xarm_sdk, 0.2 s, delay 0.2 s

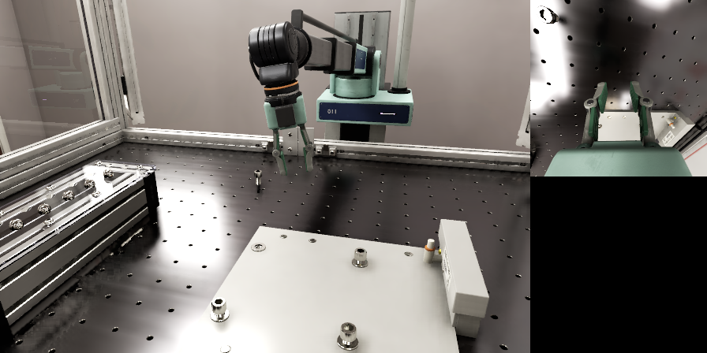R 927 -28 85, -3 17 -99, -24 96 17, 38. Base. Camera 1622 137 356, -88 -29 -38, -30 95 -3
arm.set_servo_cartesian([927.0, -27.7, 84.9, 170.2, 0.5, -165.9])
arm.set_gripper_position(336)
base.move(0.0, 0.0, 0.0)

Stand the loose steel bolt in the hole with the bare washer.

arm.set_servo_cartesian([862.4, -115.1, 85.8, 179.2, -3.9, -124.0])
arm.set_gripper_position(335)
base.move(0.0, -0.2, 0.0)
